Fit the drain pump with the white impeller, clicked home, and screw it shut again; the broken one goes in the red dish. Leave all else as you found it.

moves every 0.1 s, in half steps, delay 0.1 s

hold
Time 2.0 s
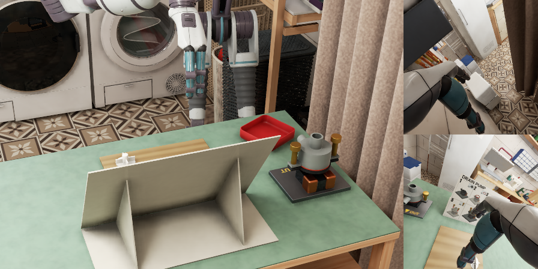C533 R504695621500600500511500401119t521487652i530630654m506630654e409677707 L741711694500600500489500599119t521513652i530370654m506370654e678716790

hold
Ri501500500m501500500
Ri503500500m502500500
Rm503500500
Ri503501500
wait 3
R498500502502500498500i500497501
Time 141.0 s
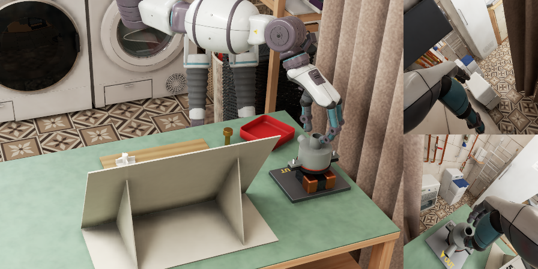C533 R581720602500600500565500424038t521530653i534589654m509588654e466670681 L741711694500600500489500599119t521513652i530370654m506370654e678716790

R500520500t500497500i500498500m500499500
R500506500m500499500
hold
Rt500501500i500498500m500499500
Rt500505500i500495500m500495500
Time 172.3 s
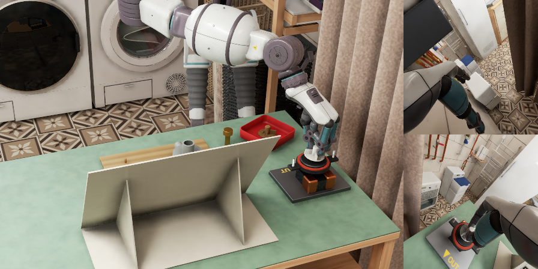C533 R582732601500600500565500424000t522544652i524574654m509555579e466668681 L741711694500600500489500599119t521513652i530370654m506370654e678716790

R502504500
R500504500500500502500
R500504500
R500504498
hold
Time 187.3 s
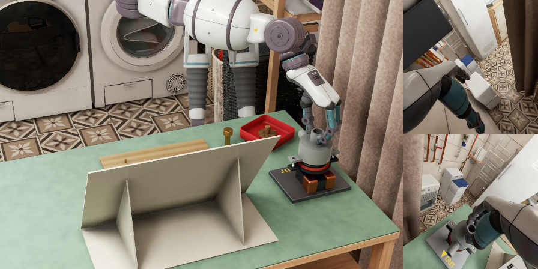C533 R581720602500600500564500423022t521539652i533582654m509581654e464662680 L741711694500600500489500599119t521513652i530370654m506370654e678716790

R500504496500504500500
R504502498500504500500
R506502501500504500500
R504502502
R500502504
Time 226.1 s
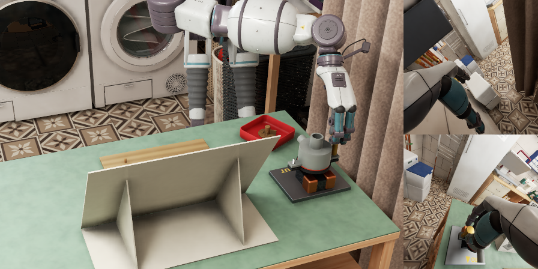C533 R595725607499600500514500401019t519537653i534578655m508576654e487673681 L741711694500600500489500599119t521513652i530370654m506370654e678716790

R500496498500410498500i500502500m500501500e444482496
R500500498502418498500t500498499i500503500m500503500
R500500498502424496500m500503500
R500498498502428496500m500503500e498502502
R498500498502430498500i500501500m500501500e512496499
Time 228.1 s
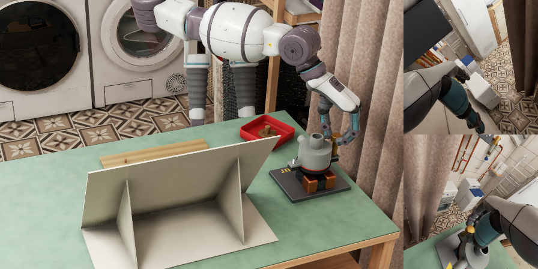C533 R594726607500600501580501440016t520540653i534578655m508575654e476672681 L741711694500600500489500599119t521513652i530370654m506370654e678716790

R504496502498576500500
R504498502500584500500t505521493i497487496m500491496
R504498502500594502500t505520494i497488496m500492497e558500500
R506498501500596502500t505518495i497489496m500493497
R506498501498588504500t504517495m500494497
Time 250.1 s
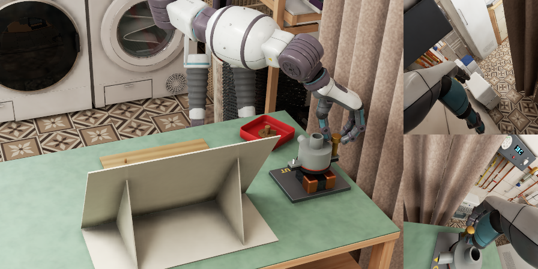C533 R595726607500600500600500491019t521538653i534577654m509578654e487669680 L740711694500600500489500599119t521513652i530370654m506370654e678716790

R502502502500572500500t503523492m500489495e446494498
R504500502500570500500i498488497m500488496e467520506
R504500502498570500500e487546513
R502500502498574500500
R502502500500578500500
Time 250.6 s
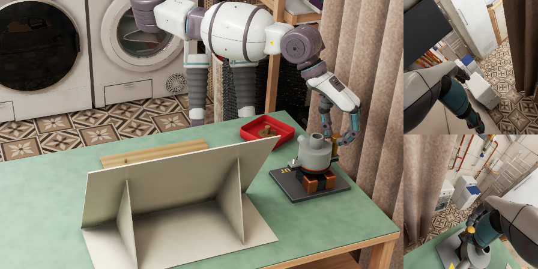C533 R595726607500600500575500434017t520540652i534576654m509577654e476672681 L741711694500600500489500599119t521513652i530370654m506370654e678716790

R504502500500582500500
R504502500500592502500
R504502500500598504500
R504502500500592504500
R502502500500576504500e578496507
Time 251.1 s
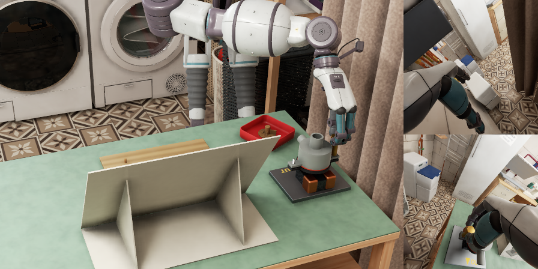C533 R595726607501600501507501400017t520540652i534576654m509577654e484676682 L740711694500600500489500599119t521513652i530370654m506370654e678716790

R502500500500544504500
R500500500500518504500
hold
hold
Rt504516495i499493497m499492496
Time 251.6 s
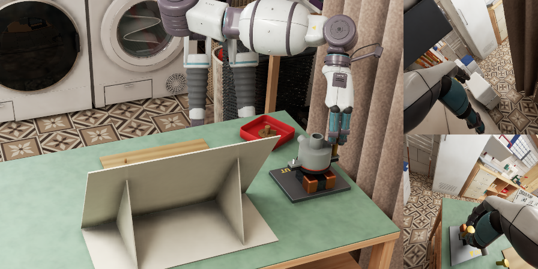C533 R595726607500600500480500402017t520540652i534576654m509577654e495675683 L741711694500600500489500599119t521513652i530370654m506370654e678716790

Rt504515496
R500502498
Rt503515496m500492497
hold
Rt503518495i498492498m500492497
Rt503517495
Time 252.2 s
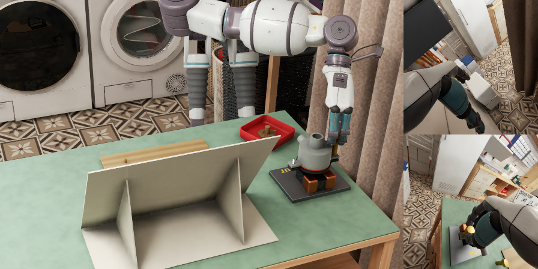C533 R595726607500600500480500402017t521539653i534577654m509576654e495675683 L741711694500600500489500599119t521513652i530370654m506370654e678716790

Rt503519494
Rt501509498i499496499m500496499
Rt500499500i501500500m500499500
Ri500501500m500501500
Rt500499500
R500502500i500501500m500502500
Rt500499500i500502500m500502500
Ri500502500m500502500
Rt500499500
hold
Ri500499500
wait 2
R500498500
hold
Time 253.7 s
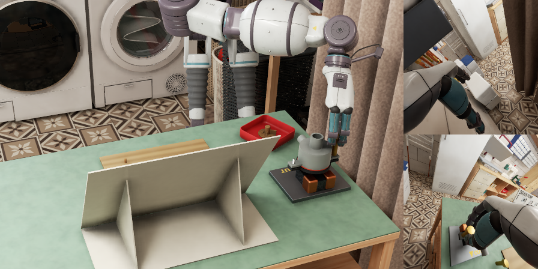C533 R595726607500600500480500402024t521536653i534579654m509580654e495675683 L741711694500600500489500599119t521513652i530370654m506370654e678716790

R500488500t501499500i500501500m500501500
R500476500i500502500
R498456500m500501500
R496442502
R475446505500492500500t500496500i500504500m500504500
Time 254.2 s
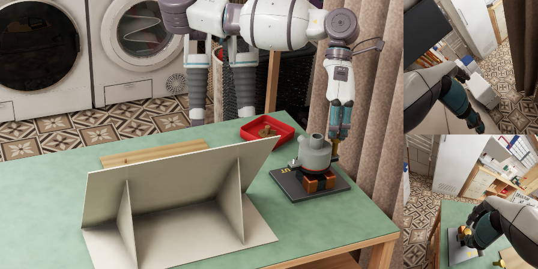C533 R595720607500600500480500402026t521535653i534581654m509581654e495673682 L741711694500600500489500599119t521513652i530370654m506370654e678716790

R442464512500480500500t500495500i500505500m500505500e415488489
R410486516500468500500e374500494
R397496519502462500500e359506503
R395498521502458498500e358508513
R397500521502458498500e361506521
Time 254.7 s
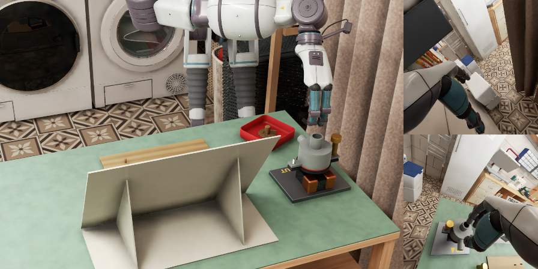C533 R577713611500600499503499400035t521530653i534586654m509586654e473671681 L740711694500600500489500599119t521513652i530370654m506370654e678716790

R397500521502454500500e362502529
R395506521502446500500e363500537
R397524519502446498500e370508544
R404540516502452498500
R420562515504462498500
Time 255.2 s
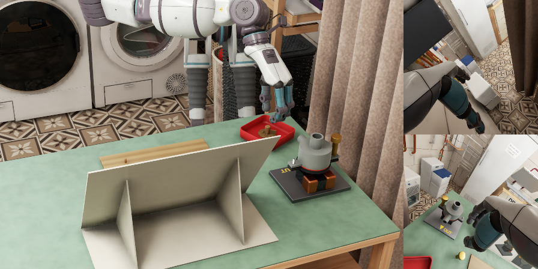C533 R552715616500600499544499410036t521530653i534586654m509586654e439672688 L741711694500600500489500599119t521513652i530370654m506370654e678716790

R440576512504468500500
R463570508502474500500
R479552504500482498500
R488530503500490498500
hold
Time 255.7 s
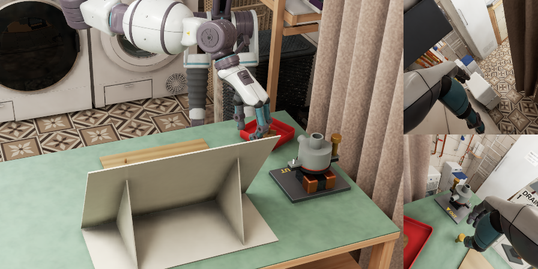C533 R540730618500600500564500423036t521530653i534586654m509586654e425678697 L741711694500600500489500599119t521513652i530370654m506370654e678716790

hold
hold
R500504500
R500520500e502500498
R500538500t500502500i500499500m500499500
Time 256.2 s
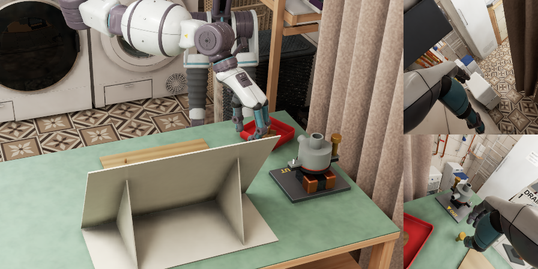C533 R540732619500600500565500424036t521530653i534586654m509586654e424678698 L741711694500600500489500599119t521513652i530370654m506370654e678716790

R502550500t500503500i499500500
R502554502t501510498i499496499m500496499
R500550500t500501500i500498500m500499500
R498538500t500505499i500498500m500498500
R498522500t499496501i501502501m500501501
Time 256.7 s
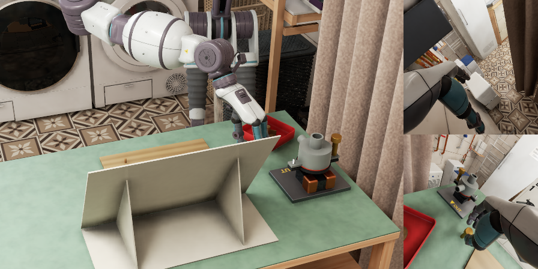C533 R540744619500600500565500424027t522536652i533583654m509583654e425683699 L741711694500600500489500599119t521513652i530370654m506370654e678716790

Ri500500501
Rt500496501
Rt500500501m500499500
Rt500505500i500495500m500495500
Ri500494500
Rt500506500i500493500m500495500
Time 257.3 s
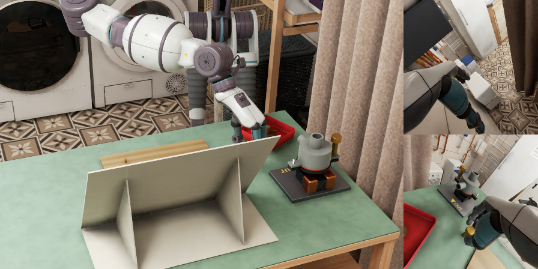C533 R540746619500600500565500424026t521535653i534581655m509581655e425684699 L741711694500600500489500599119t521513652i530370654m506370654e678716790

Rt500504500i500495500m500495500
Rt500503499i500497499m500498499
Rt501513496i499493497m500495497
Rt502520493i498491496m499493496
Rt502516495i499492497m500494497
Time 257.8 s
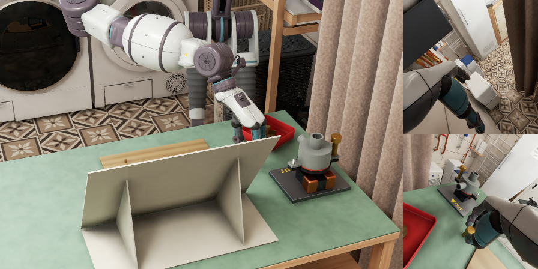C533 R540746619500600500565500424018t521539653i534576655m509577654e425684699 L741711694500600500489500599119t521513652i530370654m506370654e678716790

hold
Rm500493498
hold
hold
R500484500
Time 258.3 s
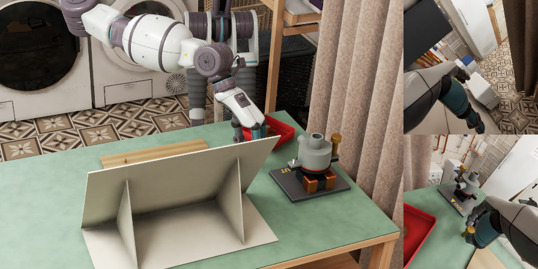C533 R540746619500600500565500424017t521540653i534577654m509578654e425684699 L741711694500600500489500599119t521513652i530370654m506370654e678716790

R502464498
R504436496
R509420495500498500500e502460482
R515406488502490500500t502516495i498491497m499493497e511450477
R522400480502482500500t502519494i498489497m499491496e521448472
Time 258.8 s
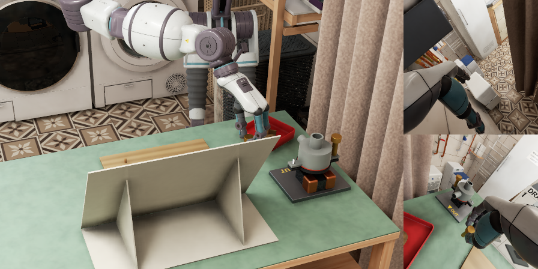C533 R541732618500600499566499425017t521540653i534577654m509577654e425680697 L741711694500600500489500599119t521513652i530370654m506370654e678716790

R529398477500478500500t503521493i498488496m499490496e527450471
R533404477500478500500t503522492
R541414470500478500500t503523492i497487496m500489496
R553426459500478500500t502521493i497488496m500491496
R564456447500478500500t503523493i497487496m500489496
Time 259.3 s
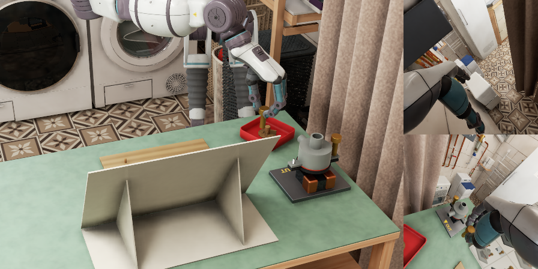C533 R549708611500600500579500439016t521540652i534577654m509577654e432668690 L740711694500600500489500599119t521513652i530370654m506370654e678716790

R575484438500480500500
R575516440500482500500t503523492
R564536447500484500500
R538560468t502522493m500490496e557518492
R515574488e524526503
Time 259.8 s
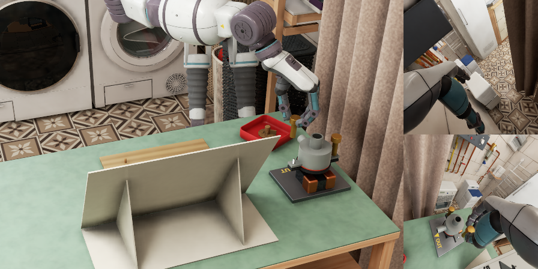C533 R567709597500600501588501453016t522540653i534577655m509577654e457666682 L741711694500600500489500599119t521513652i530370654m506370654e678716790

R500566498e501530506
R498546502498500500500t502521493i498488496
R498522500t502518494i498489496m499492496
Rt501513496i499491498m500494498
hold
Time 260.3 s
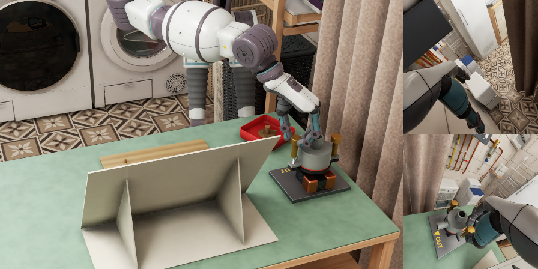C533 R567721596500600500588500453017t521540653i534576655m509577654e460671682 L740711694500600500489500599119t521513652i530370654m506370654e678716790

Rt501514496m500494498
hold
R500502500
R502502500t501513496i498492497
R504504502t501512496
Rt501512497m500495498
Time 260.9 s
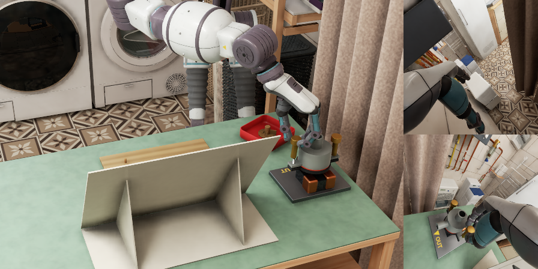C533 R567721596500600500588500453017t521539653i534576655m509577654e460672682 L741711694500600500489500599119t521513652i530370654m506370654e678716790

R502504500t502513497
Rt502516495i498491497m500494497
R500504500m500493497
R500504502t502516495
R498504502
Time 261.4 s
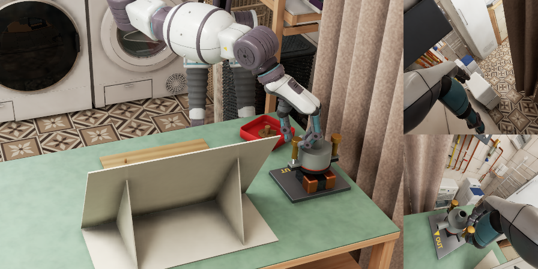C533 R568722597500600500588500453017t521539653i534576655m509577654e460672682 L741711694500600500489500599119t521513652i530370654m506370654e678716790

Rt502516495
R498502498
hold
R500504498
R502504498
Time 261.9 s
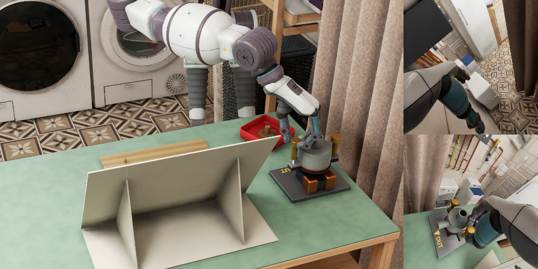C533 R568723597500600500588500453017t521539653i534576655m509577654e460673682 L741711694500600500489500599119t521513652i530370654m506370654e678716790

R502504500t502518495i498490497
R502502502t502516495i499491497
hold
R498500502
R498502500
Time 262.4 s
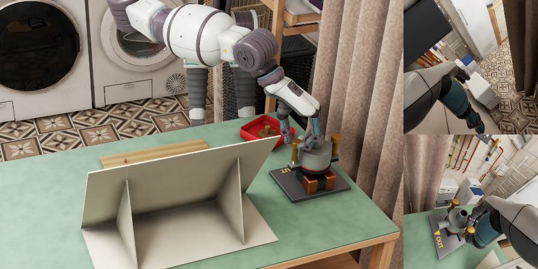C533 R568724597500600500588500453017t521539653i534576655m509577654e460673683 L741711694500600500489500599119t521513652i530370654m506370654e678716790

hold
R500504500
R500502500
R500502500
hold
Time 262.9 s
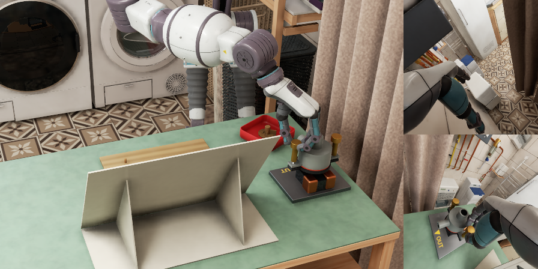C533 R568724597500600500588500453017t521539653i534576655m509577654e460673683 L741711694500600500489500599119t521513652i530370654m506370654e678716790

hold
R500502500500528500500
R502504500500556500500
R502504502498574500500t502518495i498490497e487508505
R502500502498578500500t503521494i498490497m499492497
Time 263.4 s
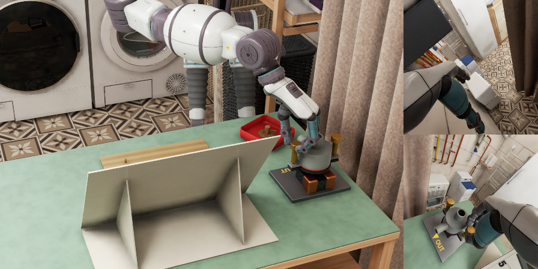C533 R568725597500600501578500437017t521539653i534575654m509577654e458673683 L741711694500600500489500599119t521513652i530370654m506370654e678716790

R502500502500582500500t503524492i497488496m499490496
R502502500500586502500
R502502500500592502500t503522492
R502502500500598502500e575504492
R502502500500602502500
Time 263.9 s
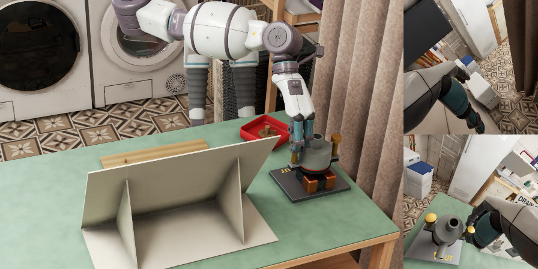C533 R568725597501600501508501400016t521540653i534576655m508577654e464676683 L741711694500600500489500599119t521513652i530370654m506370654e678716790

R502502498500604504500e611496494
R502502500500600504500
R500502500500590504500t504524492i498487496
R500500500500562504500t502516496i499492498m500494498
R500498500500506504500t500504499i500498499m500498499e514492498
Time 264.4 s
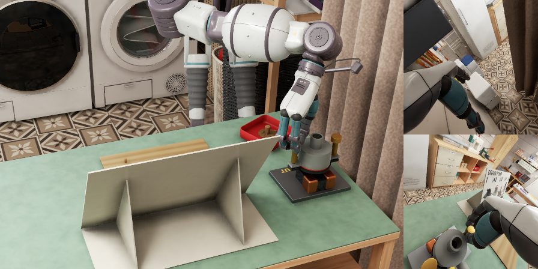C533 R568725597502600500431501428016t521540653i534576655m508577654e489676682 L741711694500600500489500599119t521513652i530370654m506370654e678716790

R498496500500452504500t500499500i500501500m500501500e444494494
R496498500500418502500
R496498500502404500500t500499500i499501500m500501500e389500500
R498500502502398498500
R498498500500398498500t500498500i500503500m500503500e397496507
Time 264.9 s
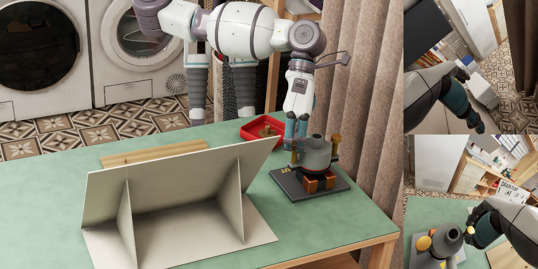C533 R568725597499600500477500403021t521537653i534578655m508578654e478676682 L740711694500600500489500599119t521513652i530370654m506370654e678716790

R498500500500398496500
R496498500500402496500e429482504
R496500500502412496500i500502500m501500500
R496498498500420496500
R498502498502424496500t500503500i500496500m501498500
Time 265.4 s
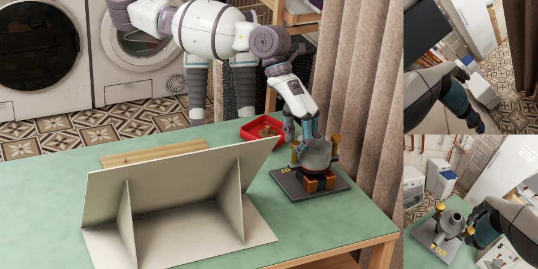C533 R568724597499600500557501418026t521535653i534581655m509581654e459672683 L740711694500600500489500599119t521513652i530370654m506370654e678716790

R496504498500426498500t500505501i500494500m500496501e506500499
R500502498500452496500
R498500498500506498500t500501500i500499500m499500500
R498502500502552498500t501509497i499496498m500498498
R500498500500574500500t502517494i498492497m500494497e494506503
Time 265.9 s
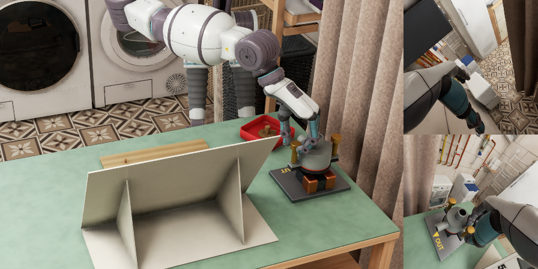C533 R568725597500600500579500438020t521537654i534577655m509579655e459673683 L741711694500600500489500599119t521513652i530370654m506370654e678716790

R502498500500578500500t503521493i498489496m500491496
R504498500500584500500t503522492i498487496m499490496
R502498500498588500500t503523492
R502498500498594502500t503524492i498486496m499490496e561500491
R504498500500598502500
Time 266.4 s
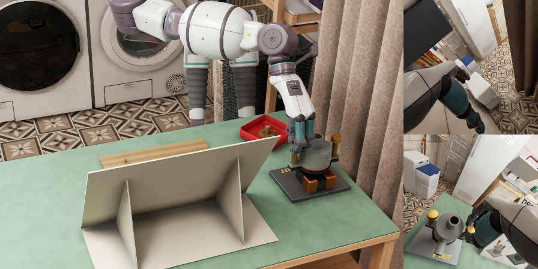C533 R568725597501600500517500402016t521540653i534576654m508577653e462675683 L741711694500600500489500599119t521513652i530370654m506370654e678716790

R504498498500602504500
R502498498500602504500e617496495
R502498500500596504500t503523492i497488496m500492497
R502498500502584504500t503521493i497490496m500493497
R502496500502540504500t502510498i499495499m500497499
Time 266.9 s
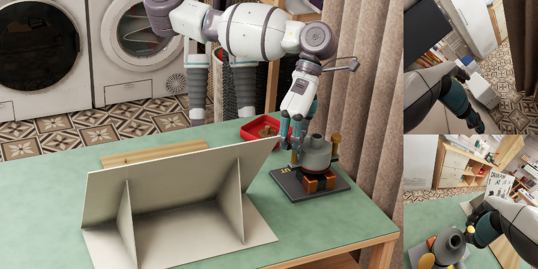C533 R568725597502600499442501418016t520539653i534575655m508576653e485675682 L741711694500600500489500599119t521513652i530370654m506370654e678716790

R500494500500482504500t501500500i501500500m500499500e484492496
R498494500500434502500t501499500m500500499
R496494500502410500500t500499500i500500499m500500499e394496494
R498498500502398500500i500501500m500501500
R498500502500396498500t499500499i500502500m500502500e389496504
